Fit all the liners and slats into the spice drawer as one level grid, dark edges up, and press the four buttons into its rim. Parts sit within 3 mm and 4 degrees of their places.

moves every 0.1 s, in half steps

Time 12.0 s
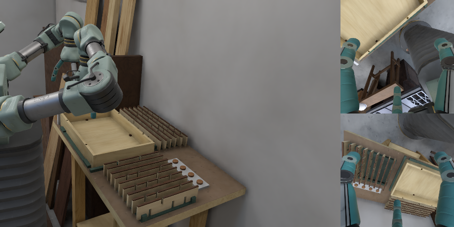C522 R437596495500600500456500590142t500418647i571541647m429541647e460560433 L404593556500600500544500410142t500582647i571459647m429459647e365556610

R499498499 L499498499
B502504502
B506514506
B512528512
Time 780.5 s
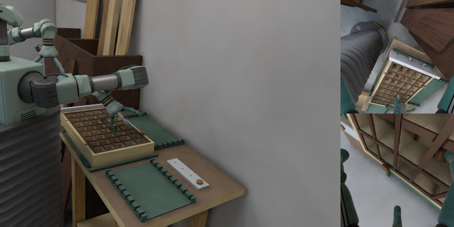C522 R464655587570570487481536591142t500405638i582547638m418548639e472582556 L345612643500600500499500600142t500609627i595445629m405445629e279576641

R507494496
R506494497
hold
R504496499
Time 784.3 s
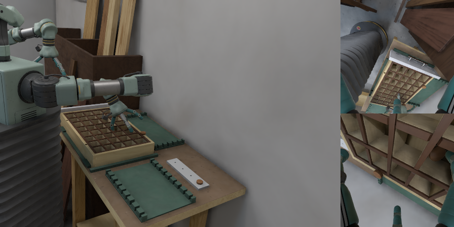C522 R464658588555583490475528593142t500405638i583548638m418548639e478587546 L346612643500600500499500600142t500609627i595445629m405445629e279576641

R499510499501500507500
R499510499
R500510497501500504500
R500512497501500504500
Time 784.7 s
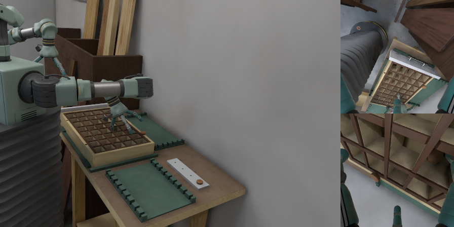C522 R464660588553584490475527593142t500405638i583548638m418548639e479589544 L346612643500600500499500600142t500609627i595445629m405445629e279576641

R500512497
R499512496500500503500
R499508496
hold
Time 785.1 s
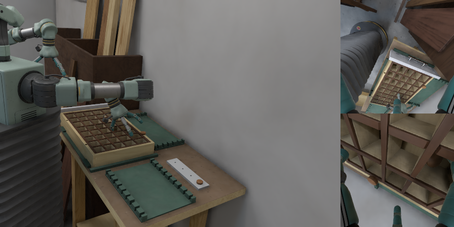C522 R464662587551585490474526593142t500405638i583548638m418548639e480591544 L346612643500600500499500600142t500609627i595445629m405445629e279576641

R499500499501500501500
hold
hold
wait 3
R501496496e499494504
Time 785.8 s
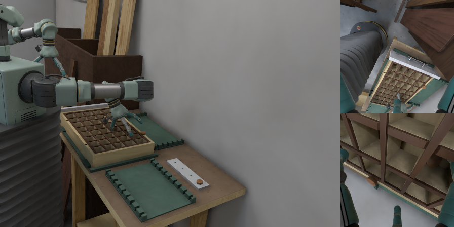C522 R464663587551586491474525593142t500405638i583548638m418548639e480592543 L346612643500600500499500600142t500609627i595445629m405445629e279576641

R504496496
R506496494
R506498494
R504498496
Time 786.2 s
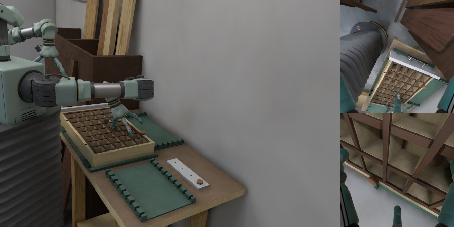C522 R465663587551586491474526593142t500405638i583548638m418548639e480591542 L346612643500600500499500600142t500609627i595445629m405445629e279576641

R503498497
R503498497
hold
Ri499500501
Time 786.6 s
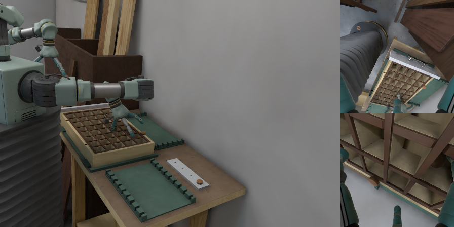C522 R466663587551586491474526593142t500405638i584548637m418548639e480591542 L346612643500600500499500600142t500609627i595445629m405445629e279576641

hold
Ri498499501
hold
hold
R499496499500500497500
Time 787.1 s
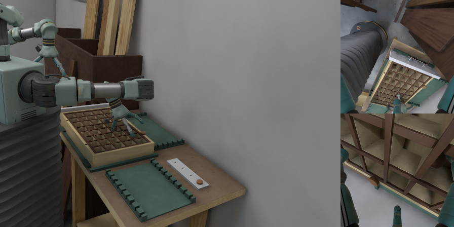C522 R466663587551586491474526593142t500405638i583548638m418548639e480591542 L346612643500600500499500600142t500609627i595445629m405445629e279576641

R499494499500500494500
R499490499499500490500i498499501
R500488500497500486500
R500486500497500483500i498499502
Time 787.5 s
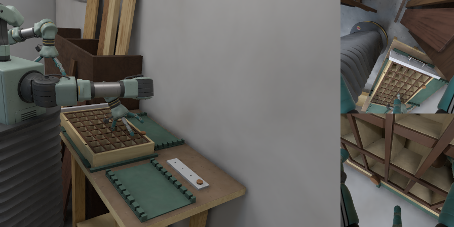C522 R466662587554583490475527593142t500405638i584549637m418548639e479589544 L346612643500600500499500600142t500609627i595445629m405445629e279576641

R501486504497500483500i497498503
R503488506497500483500
R501490504497500486500i498499501
R501492499
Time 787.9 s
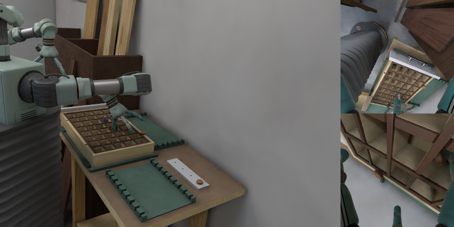C522 R466660588562578489478531592142t500405638i584547638m418548639e477587549 L346612643500600500499500600142t500609627i595445629m405445629e279576641

R503496492
R500498486
R500498483
R499498484i497498502
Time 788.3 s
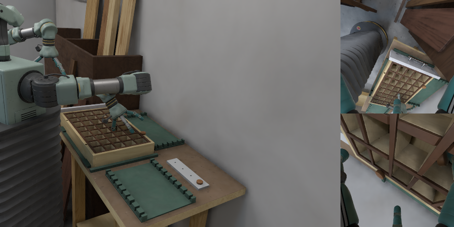C522 R466659587563577488478532592142t500405638i584549637m418548639e477586549 L346612643500600500499500600142t500609627i595445629m405445629e279576641

R500498489i497498502
hold
Ri496497503
hold
Ri496496503
hold
Ri496495503
hold
Ri495495504
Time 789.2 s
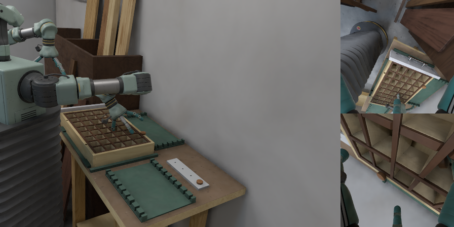C522 R466659585563577488478532592142t500405638i584548637m418548639e477586549 L346612643500600500499500600142t500609627i595445629m405445629e279576641

R503500497
R504502499
R506502503i495495504
R507500507499500496500
R507500510i494496504
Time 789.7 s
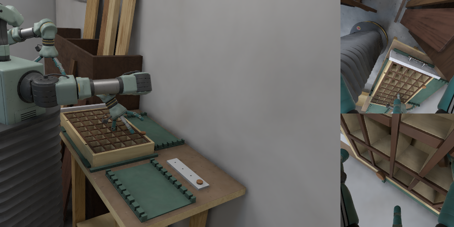C522 R466659586563577488478532592142t500405638i585547637m418548639e477587549 L346612643500600500499500600142t500609627i595445629m405445629e279576641

R506500508499500493500i493497504
R504500501i491498505
R503500494i491498505
R503498489501500493500i490499505
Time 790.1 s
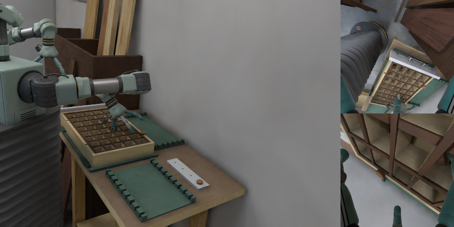C522 R466659587564576488478533592142t500405638i586545637m418548639e476586550 L345612643500600500499500600142t500609627i595445629m405445629e279576641

R501496490500500492500i490499505
R501494496499500487500i489499505
R501494501499502484500
R501496504499502484500
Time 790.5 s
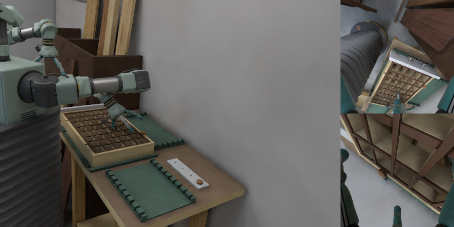C522 R466658586567573488479534592142t500405638i585549637m418548639e475585552 L346612643500600500499500600142t500609627i595445629m405445629e279576641

R501498504i489497506
Ri488497506
hold
Ri487498506
hold
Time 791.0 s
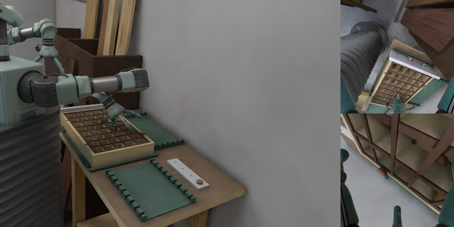C522 R465658587569572487480536591142t500405638i584547637m418548639e474585554 L345612643500600500499500600142t500609627i595445629m405445629e279576641

hold
Ri486498506
R507500501501502496500
R507498504501502499500i486498507
R510500507503502500500
R511500511504502501500i486498507
R513502513503502503500
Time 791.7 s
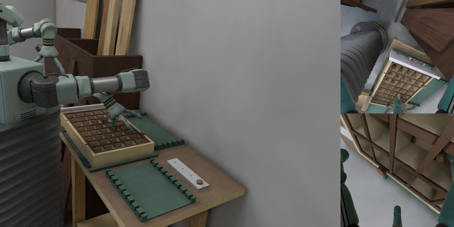C522 R466658587568573487479535591142t500405638i584548638m418548639e474585553 L346612643500600500499500600142t500609627i595445629m405445629e279576641

R513502513504502504500i485497507
R511502511
R510500507
hold
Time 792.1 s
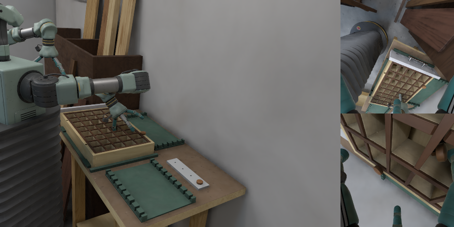C522 R467659590565575488478534592142t500405638i584549638m418548639e475586552 L346612643500600500499500600142t500609627i595445629m405445629e279576641

hold
Ri494498503
Ri495498502
Ri496498502
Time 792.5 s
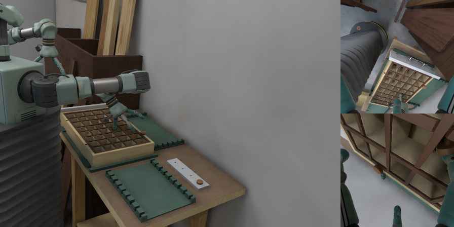C522 R467659590565575488478533592142t500405638i578547641m418548639e475586552 L346612643500600500499500600142t500609627i595445629m405445629e279576641

Ri497498501
hold
R503500500500500500500i498499501
R501500499501500504500
R503502497503500508500i499499501
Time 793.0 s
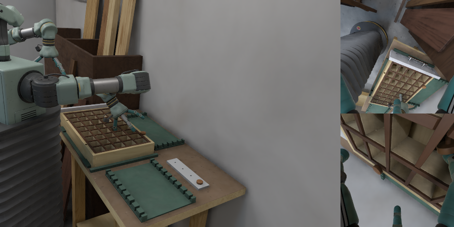C522 R467659590564576488478533592142t500405638i579546640m418548639e475586552 L346612643500600500499500600142t500609627i595445629m405445629e279576641

R501504496504502516500i499500501
R501508496504500521500
R500508494506500525500i501501500
R500508494506500525500i503501498
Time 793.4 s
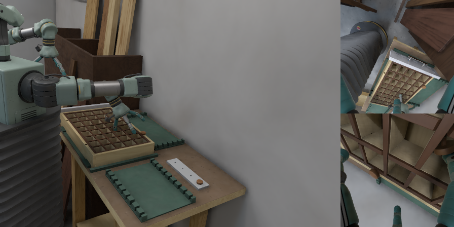C522 R468661590555583490475527593142t500405638i580547640m418548639e478589546 L346612643500600500499500600142t500609627i595445629m405445629e279576641

R496508493506500523500i503501498
R493508493504500518500
R490506490503500514500
R489504492503500511500
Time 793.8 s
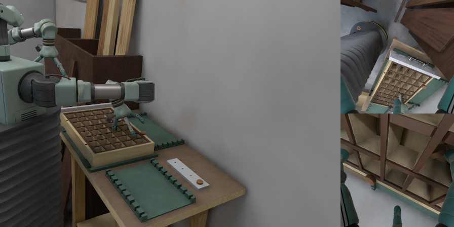C522 R466663589545589492472522593142t500405638i582548638m418548639e481592540 L346612643500600500499500600142t500609627i595445629m405445629e279576641

R489500489500500508500i501500500
R491500492500500506500
hold
hold
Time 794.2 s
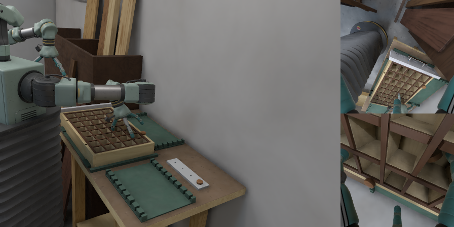C522 R465663588542590492471521593142t500405638i583548638m418548639e482593538 L346612643500600500499500600142t500609627i595445629m405445629e279576641

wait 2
R499496496
R499496493
R501496490
R506498492
R510496496
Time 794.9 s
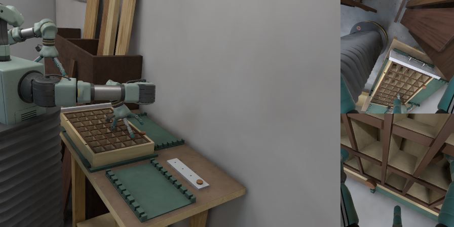C522 R465663587542590492471521593142t500405638i583548638m418548639e482593537 L346612643500600500499500600142t500609627i595445629m405445629e279576641

R510496501
R507496504
R504498504
R501498501
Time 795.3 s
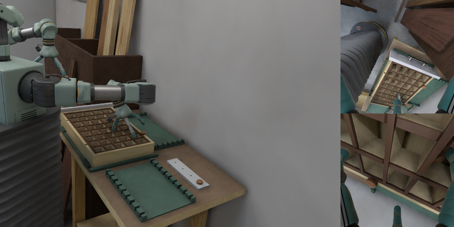C522 R467663587542590492471521593142t500405638i583548638m418548639e482593537 L346612643500600500499500600142t500609627i595445629m405445629e279576641

hold
Ri499500500
hold
hold
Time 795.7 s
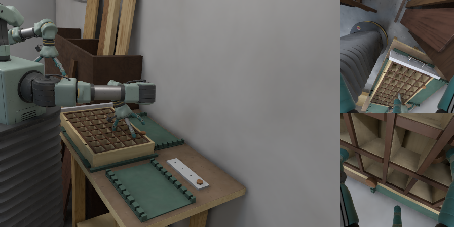C522 R467663588542590492471521593142t500405638i583548638m418548639e482593537 L346612643500600500499500600142t500609627i595445629m405445629e279576641

hold
R496498496
R493498493i499499501
R491498489
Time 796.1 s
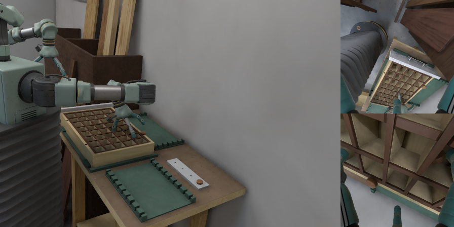C522 R467663587542590492471521593142t500405638i583548638m418548639e482593537 L346612643500600500499500600142t500609627i595445629m405445629e279576641

R493498487
R494496486501500499500
R497496486
R501496487
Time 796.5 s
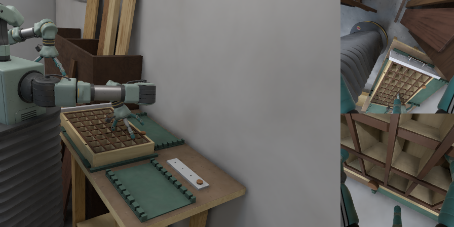C522 R466663585543590493472521594142t500405638i582547639m418548639e483593536 L346612643500600500499500600142t500609627i595445629m405445629e279576641

R506498486e503494494
R508500486
R510500487
R510498490
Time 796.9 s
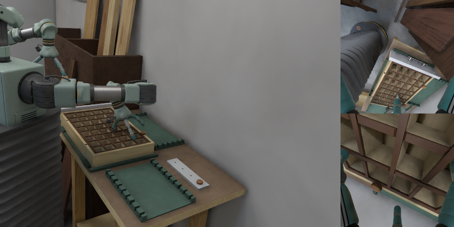C522 R467663583543590493472521594142t500405638i582547638m418548639e484592534 L346612643500600500499500600142t500609627i595445629m405445629e279576641

hold
R503498497
hold
hold
hold
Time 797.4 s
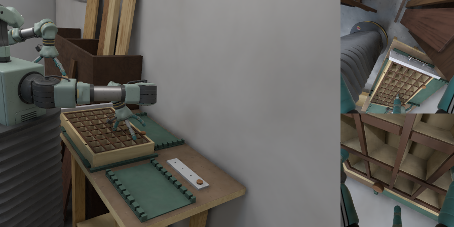C522 R468663583543590493472521594142t500405638i582547639m418548639e484592533 L346612643500600500499500600142t500609627i595445629m405445629e279576641

hold
R499496501499500499500
R499494504499500496500
R499492507
R499492510499500493500
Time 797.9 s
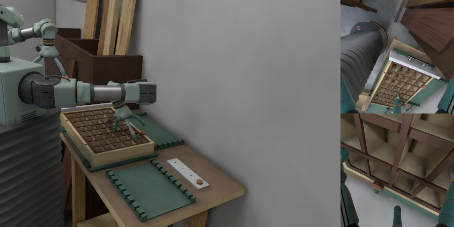C522 R468663584544589492472522593142t500405638i582547639m418548639e483591534 L346612643500600500499500600142t500609627i595445629m405445629e279576641

R499490510499500493500
R499490513499500490500
R499488513499500490500
R499490513500500489500i499500500
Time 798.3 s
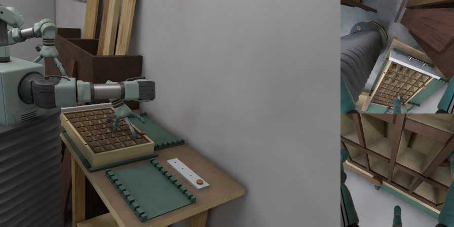C522 R468661586549587491473525593142t500405638i583548638m418548639e482590538 L346612643500600500499500600142t500609627i595445629m405445629e279576641

R499490513499500487500
R497492511499500487500
R499492507499500490500
R497494503499500493500
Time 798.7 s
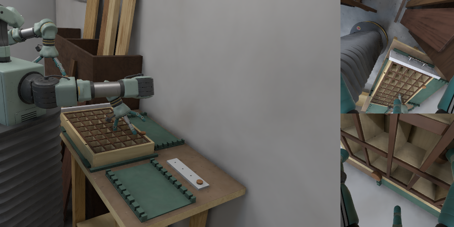C522 R468660588554583491475527593142t500405638i584547638m418548639e480588543 L346612643500600500499500600142t500609627i595445629m405445629e279576641

hold
Ri498501501
R500498500
hold
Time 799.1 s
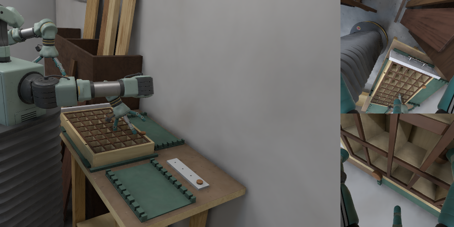C522 R468660588555583490475528593142t500405638i584548637m418548639e479588544 L346612643500600500499500600142t500609627i595445629m405445629e279576641

Ri497501502
hold
hold
R499496499500500497500i496500502
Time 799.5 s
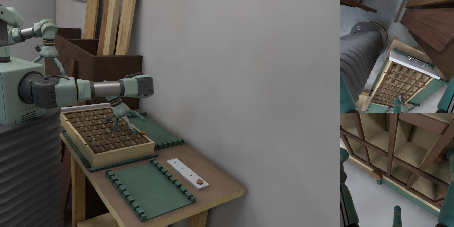C522 R468660588555583490475528593142t500405638i584548638m418548639e479588544 L346612643500600500499500600142t500609627i595445629m405445629e279576641

R497494497500500494500
R496492499499500487500
R493490499499502482500i496500501
R492488500497502480500
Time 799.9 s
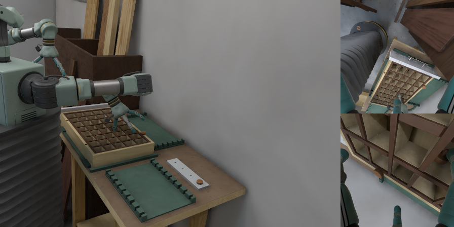C522 R467659588561579489476531592142t500405638i584548638m418548639e478587547 L346612643500600500499500600142t500609627i595445629m405445629e279576641

R494486500497502480500
R499484499497502483500i495500502
R501482499
R501482499
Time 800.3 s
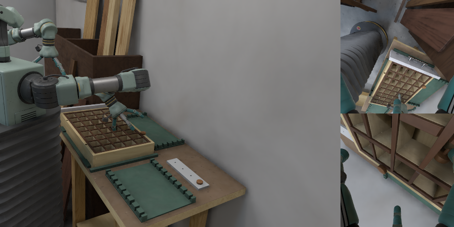C522 R467657588567573488479534592142t500405638i585549636m418548639e475584552 L346612643500600500499500600142t500609627i595445629m405445629e279576641

R501480499i493499504
R500482497i492499505
R500484497i491498505
R501486499i491498505
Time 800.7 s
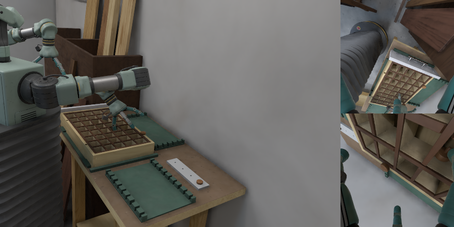C522 R467654588567573488479534592142t500405638i584549637m418548639e474582552 L346612643500600500499500600142t500609627i595445629m405445629e279576641

Ri491498505
R503492500
Ri491498505
Ri490498505
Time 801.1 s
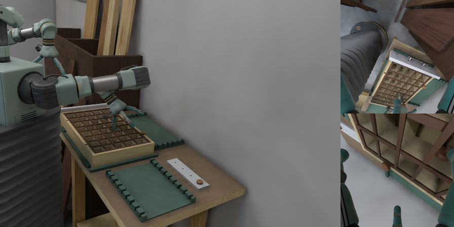C522 R467653588567573488479535592142t500405638i584548637m418548639e474581552 L346612643500600500499500600142t500609627i595445629m405445629e279576641

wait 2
Ri489498505
R501500501
R501502501i489497505
R500506503
R501508504
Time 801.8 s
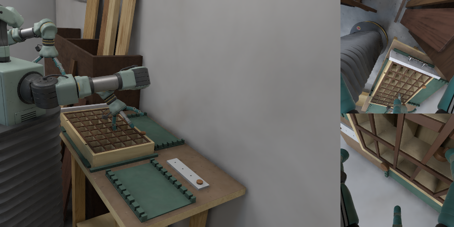C522 R466654588567573487479535591142t500405638i583547638m418548639e474582552 L346612643500600500499500600142t500609627i595445629m405445629e279576641

R501512504503502500500i490499505
R501516504
R501516501503502503500i491501504
R501514499504502507500
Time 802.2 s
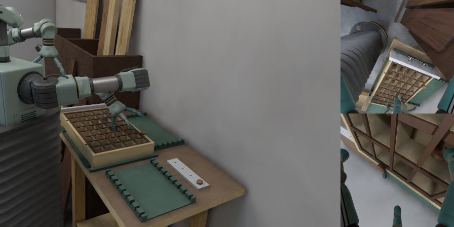C522 R466656589566574488479534592142t500405638i581545639m418548639e474584553 L346612643500600500499500600142t500609627i595445629m405445629e279576641

R503512497504502510500i492502503
R503512497504502507500i493503502
R503512500503500506500i494504501
R503510500503502503500i495503501
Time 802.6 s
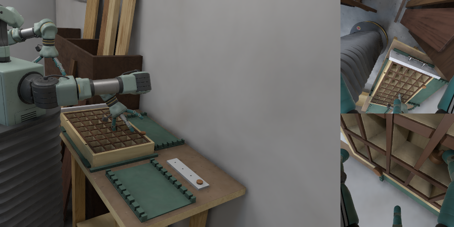C522 R466659589561578489476531592142t500405638i579546640m418548639e476586550 L346612643500600500499500600142t500609627i595445629m405445629e279576641

R504508499i496503501
Ri497503501
Ri498503500
hold
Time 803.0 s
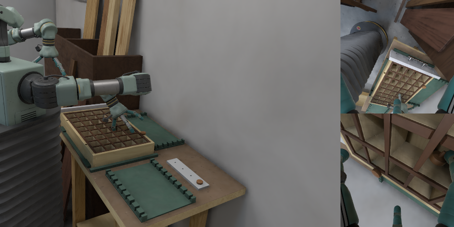C522 R466660589561579489477531592142t500405638i581549639m418548639e477587549 L346612643500600500499500600142t500609627i595445629m405445629e279576641

Ri498501501
hold
hold
Ri497499501
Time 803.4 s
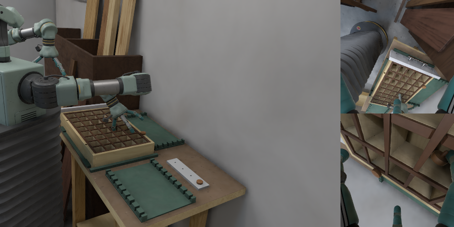C522 R466660589561579489477531592142t500405638i582550638m418548639e477587549 L346612643500600500499500600142t500609627i595445629m405445629e279576641

hold
hold
Ri498499501
Ri498499502
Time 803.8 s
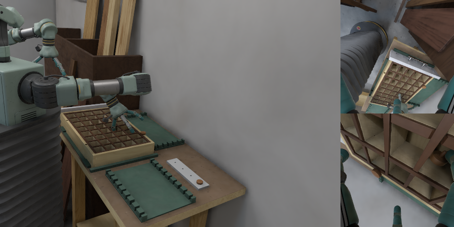C522 R466660589561579489477531592142t500405638i582548638m418548639e477587549 L346612643500600500499500600142t500609627i595445629m405445629e279576641

hold
R499498499500500500500i498499502
R501496499
hold
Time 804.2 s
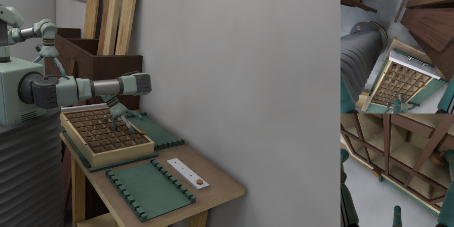C522 R466660589561579489477531592142t500405638i582548639m418548639e477587549 L346612643500600500499500600142t500609627i595445629m405445629e279576641

R506494500
R507492501i498500501
R507488501
R504484501
